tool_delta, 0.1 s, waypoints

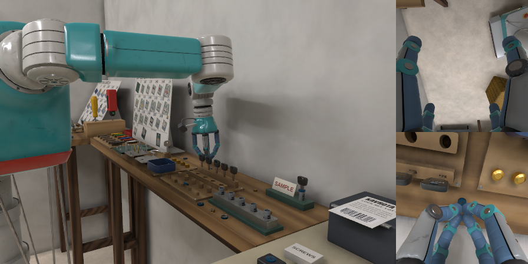R 29 254 999, 10 100 0, 8 0 100, 5, tips 0 -9 123, 9 0 123, 0 9 123, -9 0 124. L -712 57 1272, 0 100 0, 96 0 -26, 126, tips 0 73 123, 73 0 123, 0 -73 123, -73 0 123. Base. Camera 294, 0 18 98, 100 0 0

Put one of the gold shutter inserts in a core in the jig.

R535550497494505506499t500500500i500500500m500500500r500500499 L500500500500500501500t500500500i500500499 B500500500
